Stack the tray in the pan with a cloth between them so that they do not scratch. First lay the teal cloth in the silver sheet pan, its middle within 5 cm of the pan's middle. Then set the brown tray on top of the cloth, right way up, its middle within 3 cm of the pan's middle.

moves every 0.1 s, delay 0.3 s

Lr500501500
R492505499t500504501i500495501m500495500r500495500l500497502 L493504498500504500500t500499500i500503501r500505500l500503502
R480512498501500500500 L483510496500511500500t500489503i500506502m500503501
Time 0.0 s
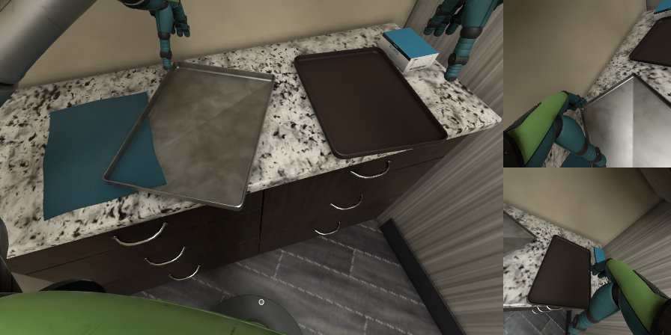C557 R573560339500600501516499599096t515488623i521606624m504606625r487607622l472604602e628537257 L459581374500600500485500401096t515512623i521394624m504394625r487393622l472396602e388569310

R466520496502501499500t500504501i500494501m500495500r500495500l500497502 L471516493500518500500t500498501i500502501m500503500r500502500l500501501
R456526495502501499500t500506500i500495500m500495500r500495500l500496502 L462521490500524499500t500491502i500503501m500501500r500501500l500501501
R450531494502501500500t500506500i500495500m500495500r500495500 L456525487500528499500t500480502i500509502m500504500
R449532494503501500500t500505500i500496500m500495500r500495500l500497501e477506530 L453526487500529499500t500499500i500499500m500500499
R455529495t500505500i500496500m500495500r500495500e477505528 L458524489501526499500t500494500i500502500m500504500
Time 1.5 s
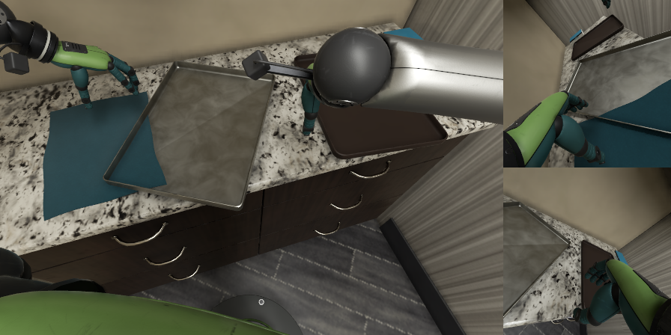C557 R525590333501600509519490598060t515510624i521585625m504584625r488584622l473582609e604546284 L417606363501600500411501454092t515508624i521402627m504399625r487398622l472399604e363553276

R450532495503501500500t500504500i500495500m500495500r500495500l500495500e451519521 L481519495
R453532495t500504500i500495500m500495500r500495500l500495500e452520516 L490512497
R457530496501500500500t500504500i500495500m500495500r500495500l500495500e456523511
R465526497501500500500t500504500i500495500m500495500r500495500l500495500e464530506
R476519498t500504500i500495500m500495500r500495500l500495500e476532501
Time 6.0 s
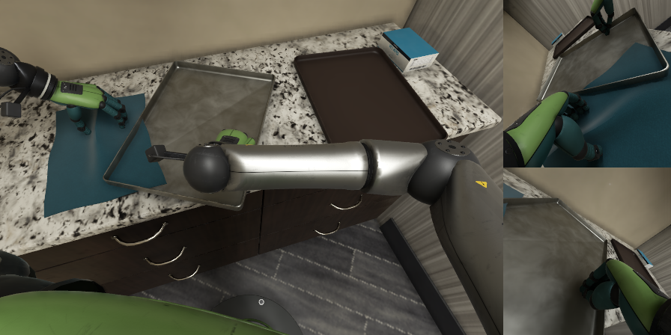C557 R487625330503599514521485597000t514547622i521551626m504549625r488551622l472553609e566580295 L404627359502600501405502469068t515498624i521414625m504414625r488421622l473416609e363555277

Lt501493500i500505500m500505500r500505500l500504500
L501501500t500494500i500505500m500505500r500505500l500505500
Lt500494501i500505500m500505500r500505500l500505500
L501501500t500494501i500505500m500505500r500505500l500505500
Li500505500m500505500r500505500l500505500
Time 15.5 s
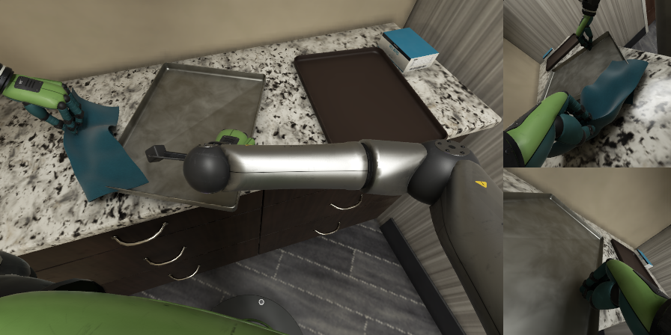C557 R487625330503599515521485597000t513547622i521551626m504549625r488551622l473553609e566580295 L391619350502600500401502486000t515463624i522448626m504449625r487450623l472451610e361545271

L487505503i497525487
L492500501
hold
hold
hold
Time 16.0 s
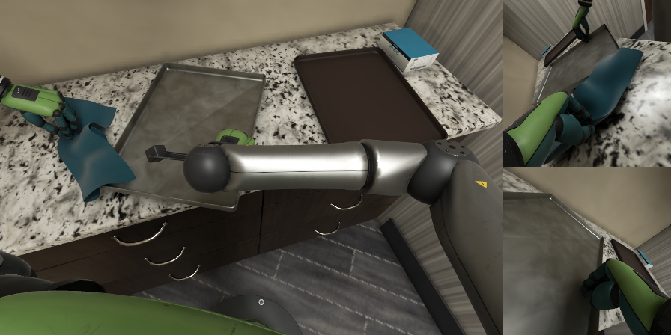C557 R487625330503599515521485597000t513547622i521551626m504549625r488551622l473553609e566580295 L383625351502600500401502486000t515463624i521448626m504450625r487451623l472451610e362549273

Lr501507496
L500500501
hold
hold
hold
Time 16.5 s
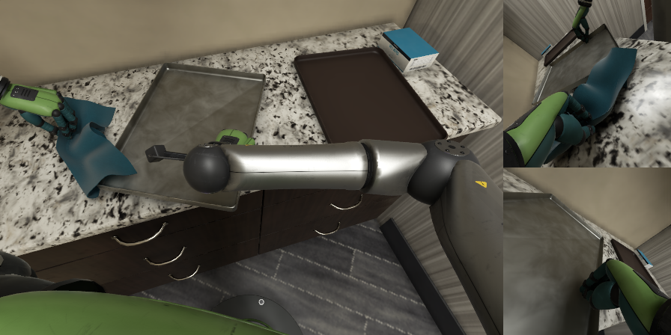C557 R487625330503599515521485597000t513547622i521551626m504549625r488551622l473553609e566580295 L383625351502600500401502486000t515463624i521448626m504450625r487452622l472451610e362549273

hold
hold
hold
hold
hold
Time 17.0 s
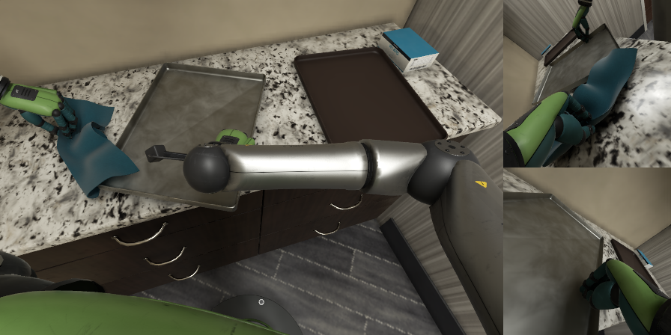C557 R487625330503599515521485597000t513547622i521551626m504549625r488551622l473553609e566580295 L383625351502600500401502486000t515463624i521448626m504450624r487453621l472451610e362550273

hold
hold
L505488499
L510475497500499500500
L513465496
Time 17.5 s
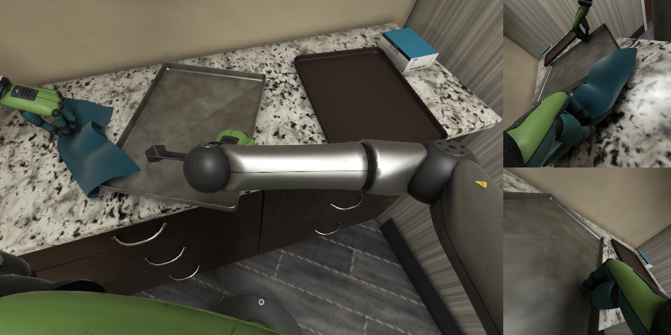C557 R487625330503599515521485597000t513547622i521551626m504549625r488551622l473553609e566580295 L383625351502600500401502486000t516463625i521448626m504450624r487453621l472451610e362550273

L515461496500499500500
L518460496
L522461495
L527465495500502499500e499495494
L532469494500503499500
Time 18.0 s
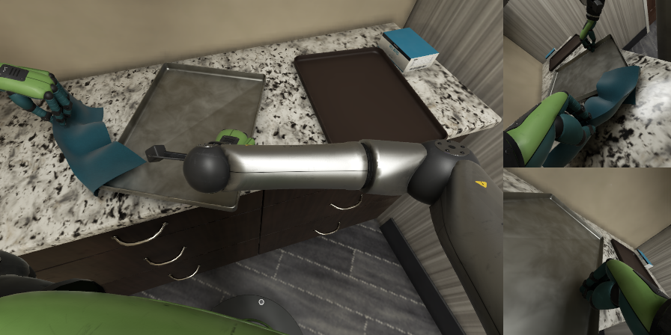C557 R487625330503599514521485597000t513547622i521551626m504549625r488551622l473553609e566580295 L389609350501600501401501485000t516463625i521448626m504451624r487453621l472451610e361542269

L538474493500505499500
L542479492499506500500
L544482491499507500500
L545485491500508499500
L546488493500508499500r501503499
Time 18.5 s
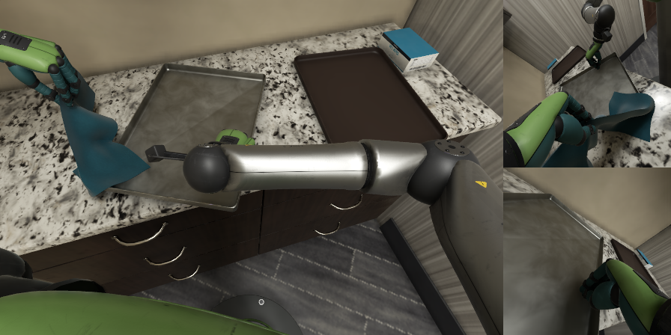C557 R487625330503599514521485597000t513547622i521551626m504549625r488551622l473553609e566580295 L407592346502600500400502491000t517463625i521448626m504451624r487454620l472451610e360539267

L546490497500508500500
R500500500 L545492501500508500500
L545494505500509499500
L542498509500509499500
L540501511499508500500
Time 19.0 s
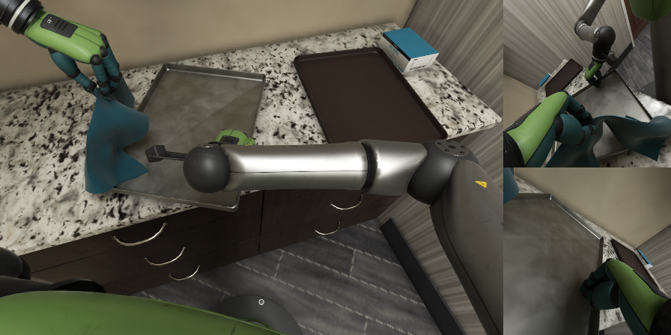C557 R487625330503599515521485597000t513547622i521551626m504549625r488551622l473553609e566580295 L432584343501600500400501505000t517464625i521449626m504451624r487454621l472451610e363552277

L534502511500507500500
L527501509500505500500
L515500504500503500500
hold
hold
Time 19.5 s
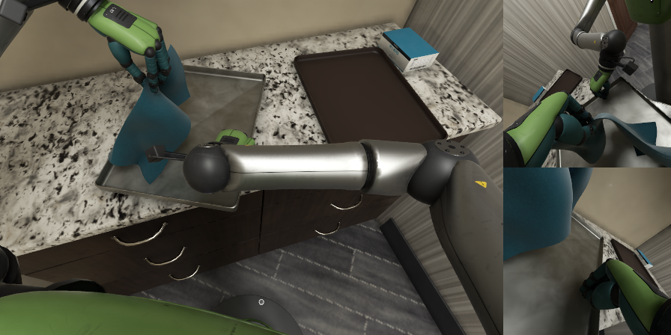C557 R487625330503599515521485597000t513547622i521551626m504549625r488551622l473553609e566580295 L453584348502600500402502520000t517464625i521449626m504452624r488455621l472451610e378571298

hold
hold
hold
hold
hold
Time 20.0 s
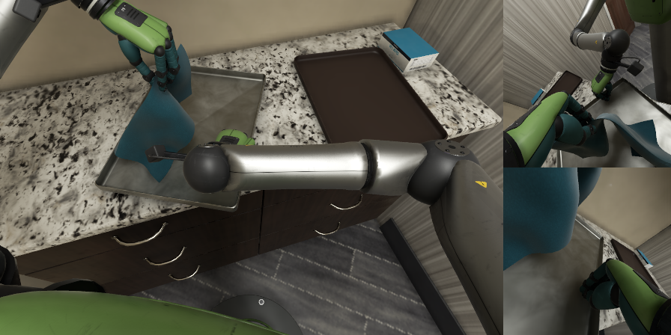C557 R487625330503599515521485597000t513547622i521551626m504549625r488551622l473553609e566580295 L455584348502600500402502522000t517464625i521449626m504452624r488455621l472451610e381573302

hold
hold
hold
hold
hold
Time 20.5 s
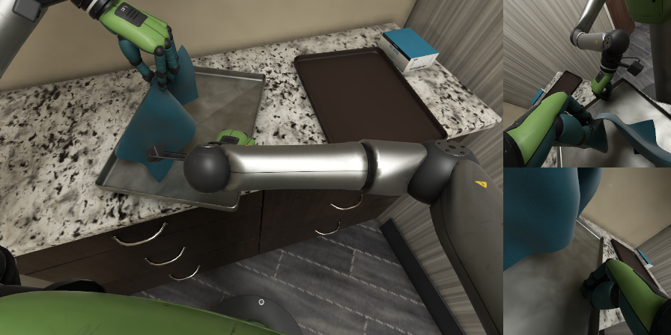C557 R487625330503599515521485597000t513547622i521551626m504549625r488551622l473553609e566580295 L455584348502600500402502522000t517464625i521449626m504452624r488455621l472451610e381573302

hold
hold
hold
R502486500t507531481 L505506508500502500500
R506471499t505521488i499487494m501496497r499504500l499504501 L509511517500504500500
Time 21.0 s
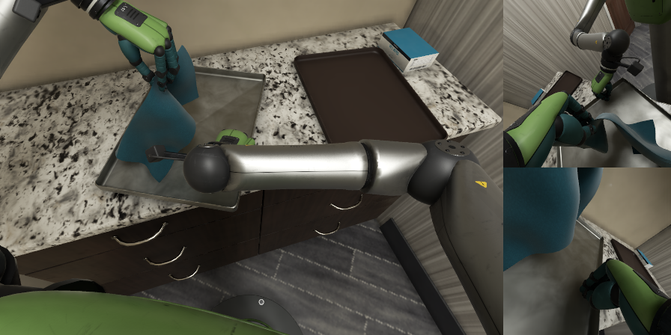C557 R487625330503599515521485597000t513547622i521551626m504549625r488551622l473553609e566580295 L455584348502600500402502522000t517464625i521449626m504452624r488455621l472451610e381573302

R514463501t503499498i500504499m500507499r500508500l499511501e514481504 L510515519500505500500
R523462503499498501500t502481502i500514500m500513500r500512500l500514500e525479501 L509516518500504500500
R539474505497496502500t501478503i500515500m500517502r500514500l500509499e545485492 L508519516
R554488507495494503500i500512500m500513501l501507499e561492481 L507520515501501500500
R562495507495493503500r500506500l500505500e567496472 L507522514
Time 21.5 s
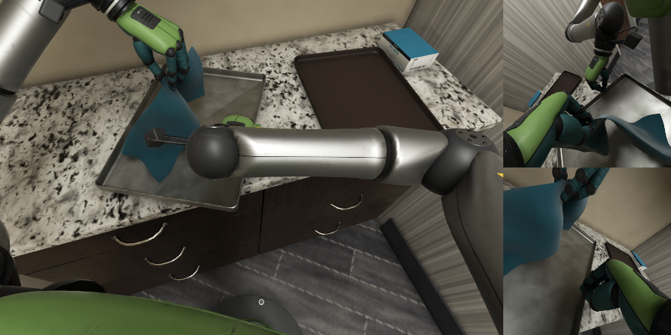C557 R491613330502599515521485597000t514546621i521554625m504554624r487557622l472560610e569576296 L458589355502600499404502527000t517464625i521449626m504452624r488455621l472451610e387576306

R563498507495493503500l500504500e566496465 L506523514
R563500507495493504500e561496460 L506524513500499500500
R563500507495493504500e555495456 L505523512
R563501508495493504500e548494455 L505522511500499500500
R563502509495493504500e540493456 L505521511
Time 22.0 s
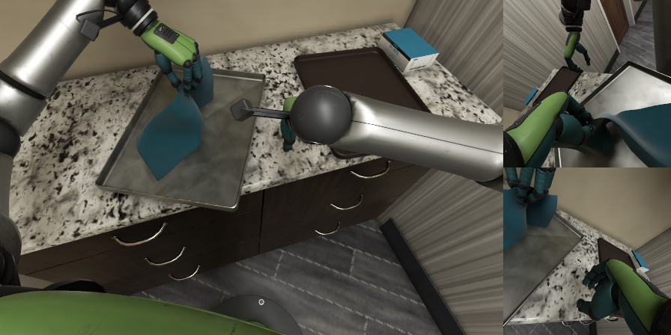C557 R521607333496600506510494599029t515525624i521568625m504569625r487569622l472571609e600570285 L462601363502600499404502528000t517464625i521449626m504452624r488455621l472451610e393580310

R562501509495493503500e533492459 L505519510501499500500
R561500509495493503500e526492463 L505518509501498500500
R561500510495494504500e520493468 L505518508
R564501511495494504500 L505518507500499500500
R563502509496493503500 L504517507500499500500
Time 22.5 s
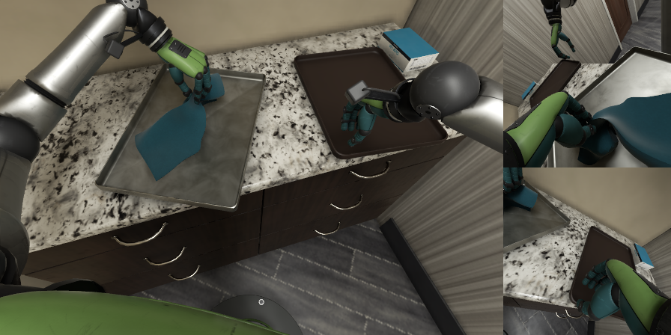C557 R555608337489599495496504600029t515525624i521568625m504569625r487570622l472571609e625567261 L465612369502600500404502526000t517464625i521449626m504452624r488455621l472451610e397584311

R561504507496494502500 L504517506
R553509507497496502500 L505515506500499500500
R545514506499497501500 L504513505
R532515504 L502508503500499500500
R522512502
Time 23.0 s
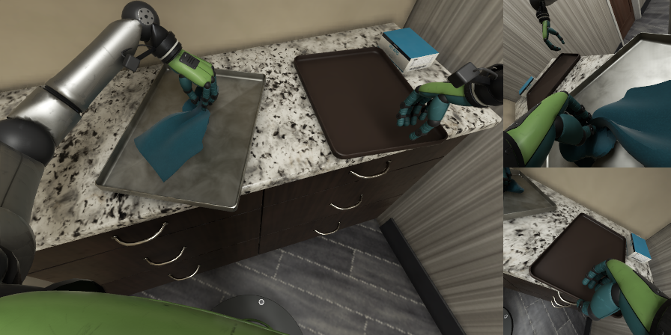C557 R589609342484598485485512598029t515525624i521568625m504569625r487570622l472571609e632565248 L468622373502600499403502524000t517464625i521449626m504452624r488455621l472451610e401587312

R510507501 L500501500
hold
hold
R500500500
R499500500
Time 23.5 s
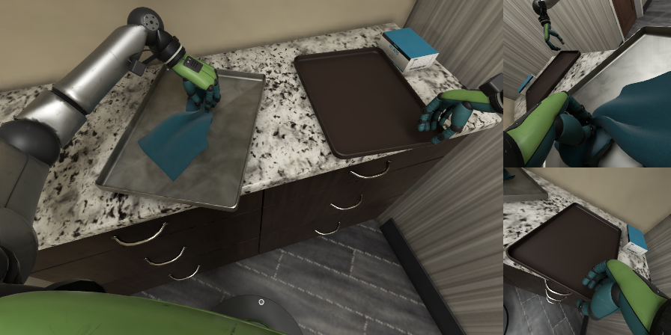C557 R602615343483597485483513598029t515525624i521568625m504569625r487570622l472571609e633567245 L468625374502600499403502523000t517464625i521449626m504452624r488455621l472451610e403589313

R496502500499496500500 L506500497e499498501
R491505500499492500500 L512500495
R489506501499491500500 L514500495
R489507500500491500500 L514501494
R491512500500492500500e497502505 L512501495
R495516499500495500500 L512501495
R498517500 L511502495
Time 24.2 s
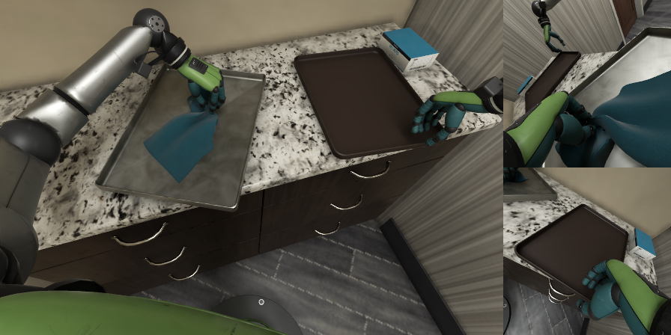C557 R599617343485597482474514595029t515525624i521568625m504569625r487570622l472571609e632568248 L472625372502600499403502523000t517464625i521449626m504452624r488455621l472451610e403589313

R499516500 L509502496
R500509500 L505501498
R500503500
hold
hold
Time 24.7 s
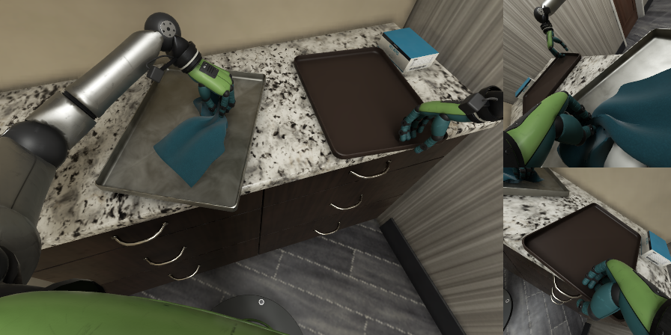C557 R596624343487597481466514593029t515525624i521568625m504569625r487570622l472571609e630571249 L478625370502600500403502523000t517464625i521449626m504452624r488455621l472451610e405590313

Rt500506500i500496500m500496500r500495500l500495500 L495501501
R500501499 L490501502
Rt500505500i500495500m500496500r500495500l500495500 L487501503
Rt500504500i500495500m500496500r500495500l500495500 L488501503
Rt500504500i500495500m500496500r500495500l500495500 L489501502
Rt500504500i500495500m500496500r500495500l500495500 L489501502
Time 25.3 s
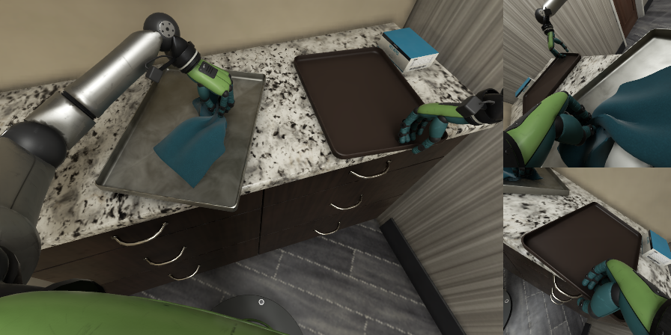C557 R596625343487597481466514593022t515529624i521566625m504566625r487566622l472568609e630571249 L477625370502600499403502523000t517464625i521449626m504452624r488455621l472451610e404590313

Rt500504500i500495500m500496500r500495500l500495500 L493501502
Rt500504500i500495500m500496500r500495500l500495500
Rt499505500i500495500m500496500r500495500l500495500
R499500500t499505500i500494500m500496500r500494500l500495500
Rt500501500i500500499m500496501 Lt503460479i498524488
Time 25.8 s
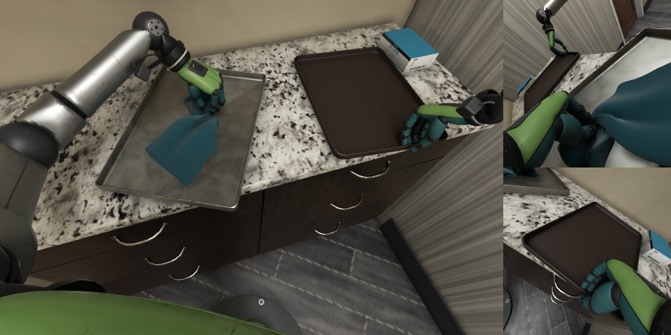C557 R596625343487597481466514593009t516535624i521558625m504560625r487558622l472560609e630571249 L472625371502600499403502523000t517464625i521449626m504452624r488455621l472451610e402589312

R500501499t500500499i500500499m500495500 Lt502471486i499515493m500501498r500497500l499495500
Rt500504499i500497499m500500499r500498500l500498500 Lt499493497i500497499m500489501r500489501l497487501
Rt502518494i499487497m500498498r500497500l500496500 Lt497510500i499484500m500481502r499481502l499483501
Rt504532486i498480492m500494496l500497500 L500501500t496513500i497483500m500482502r500485500l501484499
Rt505540478i498475488m500490495r501493497 Lt497516501i498486500m500487501r501490499l502491499
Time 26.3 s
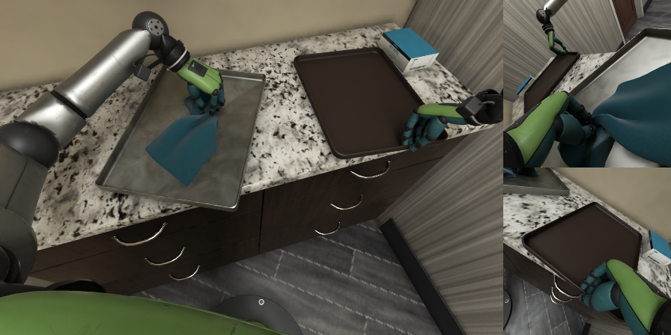C557 R596625343487597481466514593003t515537625i521556626m504554626r487551622l472553609e630571249 L471625371502600499403502523000t518464625i523449626m504451624r487453621l472450609e402589312

Rm501492496 Lt498512500i499495500r501493499l501495499
Rt502540477m501494497 Lm500499500r500496500
Lm500502500
Lt500502500
R501500499 L500497500t501494499i500503499r500504500l500505500
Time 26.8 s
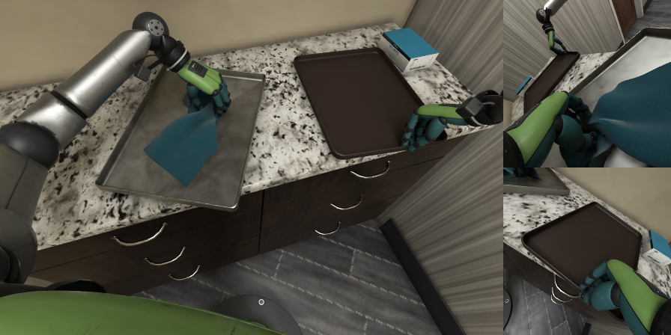C557 R596625343487597481466513593000t517540625i522554626m504552624r487549622l472550609e631571249 L471626371502600499403502523032t514477624i521431626m504429625r488433621l472429609e402589312

R504500490 L502486501t502485498i500507498m500502499r500505500
R508500480 L504473501t503478495i500511497m500504498
R511501474 L505463501t502481495i500509498m500504498r500502500l500502500
R511501473t503538478i498474487r502493497 L508459503500497500500t499509503i500493502m500498501r500495500l500495500
R510500472 L519464507500488499500r500495500l500495500
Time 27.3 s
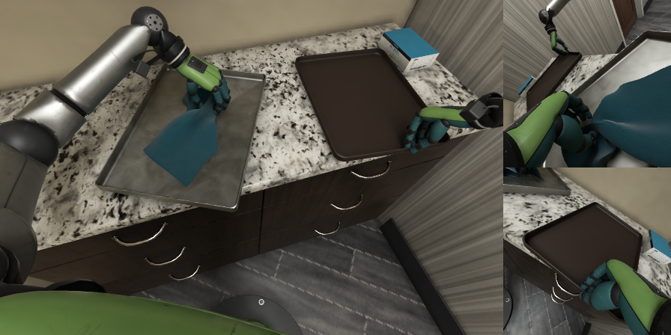C557 R597625340487597481466513593000t516541624i521554626m504552624r487549622l472550609e631571247 L472621371502600499403502523021t515470623i521436624m504432625r487435622l472433609e402588312

R510500471 L529475510499480498500
R511499471 L536488512499474496500
R510499471 L540498514499470495500e509504503
R510499473 L541502514499469496500
R510499476 L541501515500469496500
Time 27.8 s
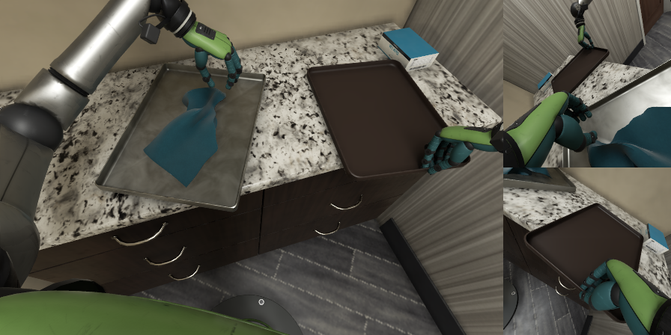C557 R603625325487597481466513593000t516540624i521554626m504552624r487548622l472550609e636569232 L482604375504600499400504501028t515474625i521432626m504431625r487431622l472429609e406583317

R509498479t502538478r502494497 L543501515500468495500
R506498485 L543502513500468495500
R503499492 L542504513500469496500
Rt501538478r501492496 L542504514500469496500
L542503515500469496500
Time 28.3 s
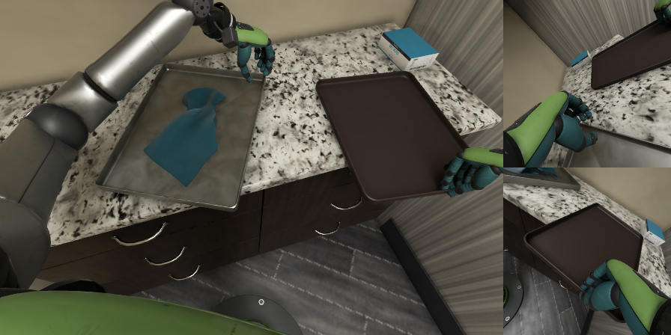C557 R608625311487597481466513593000t516540624i521554626m504552624r487549622l472550609e639565218 L505604383512599502417511445029t515475625i521432626m504431625r487431622l472429609e414586320

L542503514499468496500
Rm500494497r502494496 L541503514499468496500
L540503514500469496500
L542503514500469496500
Rr502492496 L544504514500470497500
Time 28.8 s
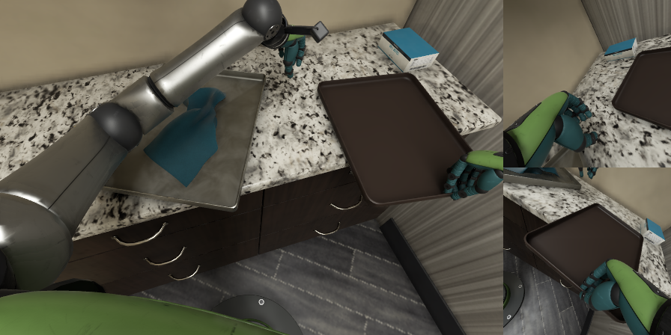C557 R609625310487597481466513593000t516540624i521554626m504552624r486548622l472550609e639564216 L528606391517598508463514408029t515475625i521432626m504431625r487431622l472429609e437589324

L543511514500476498500e564479493
L540518514500483499500e556472493
L528519511500491500500e539475494
L518515507e525482495
L509509504
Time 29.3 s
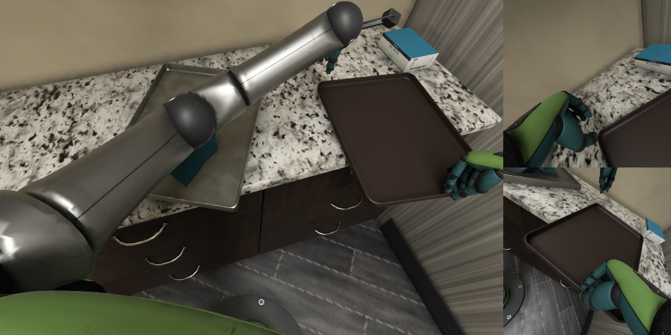C557 R608625310486597481466513593000t516540624i521554626m504552624r487548622l472550609e639564216 L551609399518597516513514402029t515475625i521432626m504431625r487431622l472429609e471583323

hold
Rt500538478 L500501500
hold
L499501500
hold
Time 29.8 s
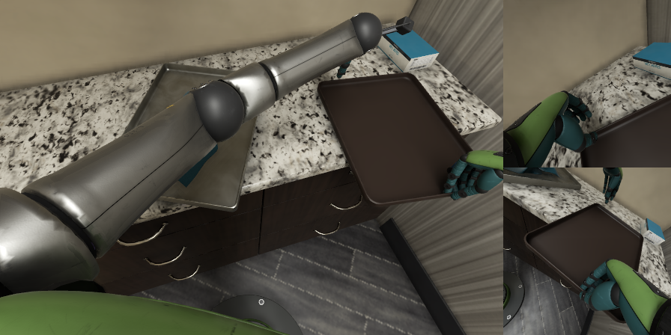C557 R609625310486597481466513593000t516540624i521554626m504552624r487548622l472550609e639564216 L558614402517597517518514403029t515475625i521432626m504431625r487431622l472429609e484575320

L501505501
L504513502500501500500e504498499
L505519502500502500500e504497499
L503520501e503499499
L502519500e503501498
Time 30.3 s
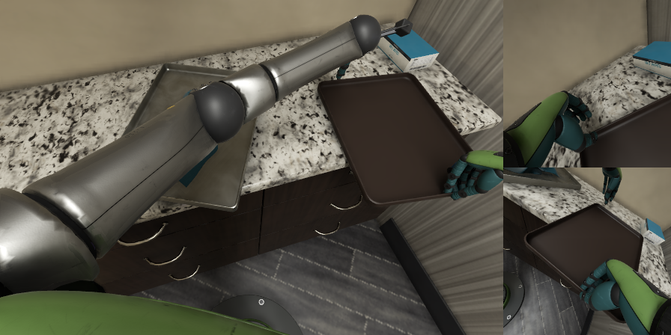C557 R609625310486597481466513593000t515540624i521554626m504552624r487548622l472550609e639564216 L559616402517597517518514403029t515475625i521432626m504431625r487431622l472429609e484575320

L501515500e502502498
L500510500e500502499
L499505499500500500500
L499503500t500501500
hold
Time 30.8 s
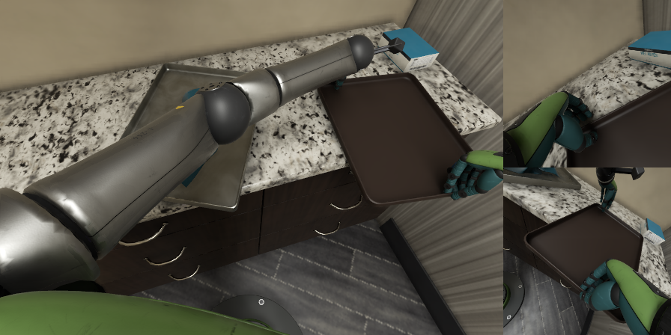C557 R609625310486597481466513593000t515540624i521554626m504552624r487548622l472550609e639564216 L560625403517597517516514402029t515475625i521432626m504431625r487431622l472429609e486575319

hold
Rt499538479m501495498 Lt500495500i500506500m500505500r500505500l500505500
hold
R500500500 Lt500494500i500506500m500505500r500505500l500505500
Lt500495500i500506500m500505500r500505500l500505500
Lt500495500i500506500m500505500r500505500l500505500
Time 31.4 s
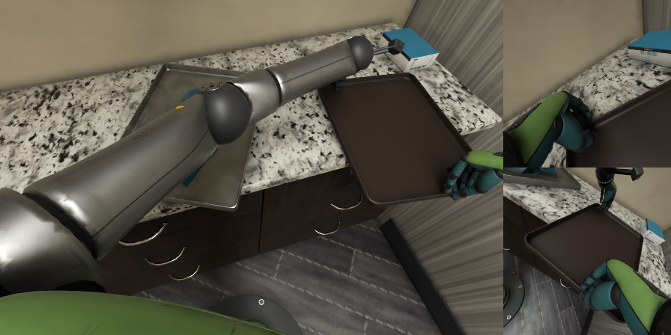C557 R609625310486597481466513593000t515540624i521554626m504552624r487548622l472550609e639564216 L560626403517597517516514402024t515473625i521435626m504434625r487433622l472431609e486575319

Lt500495500i500506500m500505500r500505500l500505500
Lt500495500i500506500m500505500r500505500l500505500
Rr503491495 Lt499495500i500507500m500505500r500505500l500505500
L500501500t499495500i500501499m500505500r500505500l500505500e499497501
Lt499495500m500505500r500505500l500505500e499496502
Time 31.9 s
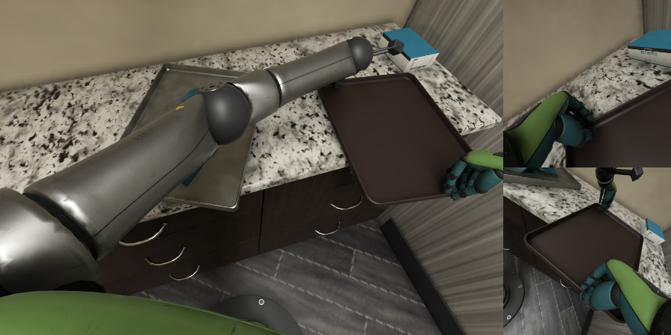C557 R608625310486597481466513593000t515540624i521554626m504552624r487548622l472550609e639564216 L560626403517597517516514402007t516465625i521443626m504441625r487441622l472439609e486575319

R500500500 Lt500492497i500509497m500502498r500502499l500507500
Lt502478489i499517494m500506496r501505498l501502499
Lt505465480i498523490m500509494r501506497l502503499e500496501
R500499500 L501501499t506461477i497523489m501509495l502503499
Lt505463479l501502499
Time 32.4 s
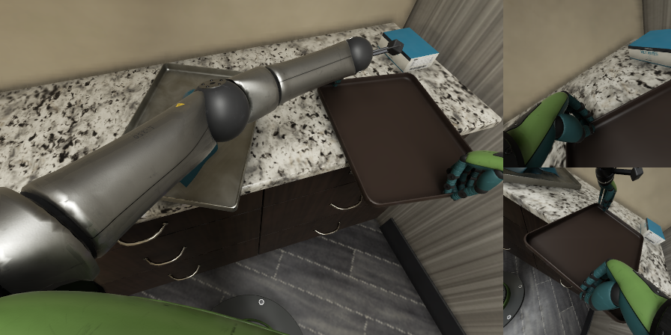C557 R609625310487597481466513593000t515540625i521554626m504552624r488548621l472550609e639564216 L560626403517597517516514402000t515461625i521447626m504446625r487446622l471446610e486574319

R500500500 Li497523489l501503499
R499495500 L500495500
R497486501 L498487500e492492506
R494479501 L496478500e488486510
R493477501 L495475499e487485510
